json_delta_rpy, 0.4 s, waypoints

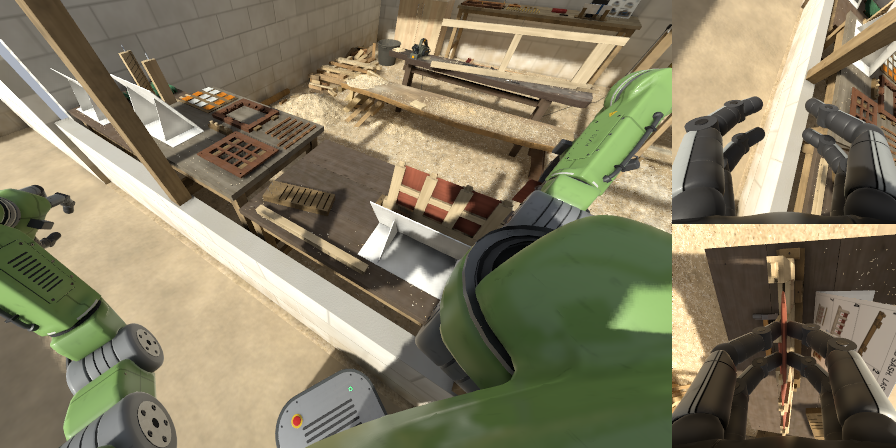R 275 -746 1112, 8 -14 -99, -50 85 -16, 0, tips 18 -7 147, 18 8 147, -18 7 146, -18 -8 146. L 647 372 1161, 68 21 -71, 65 -62 44, 42, tips 18 29 146, 18 -30 147, -18 -29 147, -18 29 147. Base. Head -26 52. Camera 100 -34 1547, 56 -27 -78, -43 -90 0

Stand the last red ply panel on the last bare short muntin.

{"right": {"position": {"x": 1.7, "y": -35.0, "z": -13.0}, "rotation": {"roll": 7.7, "pitch": 4.3, "yaw": 0.4}, "thumb": {"thumb_x": 0.0, "thumb_y": 15.9, "thumb_z": -7.9}, "index": {"index_x": 0.0, "index_y": -23.0, "index_z": -13.0}, "middle": {"middle_x": 0.0, "middle_y": -20.0, "middle_z": -10.5}, "ring": {"ring_x": 0.0, "ring_y": 19.2, "ring_z": -10.2}}, "left": {"position": {"x": 0.2, "y": -0.2, "z": -0.1}, "grip": 0.34, "thumb": {"thumb_x": 0.0, "thumb_y": 0.4, "thumb_z": -0.1}, "index": {"index_x": 0.0, "index_y": -0.1, "index_z": -0.1}, "middle": {"middle_x": 0.0, "middle_y": -0.9, "middle_z": -0.1}, "ring": {"ring_x": 0.0, "ring_y": 0.1, "ring_z": -0.1}}, "base": {"forward": 0.0, "left": -0.1, "turn_left": 0.0}}
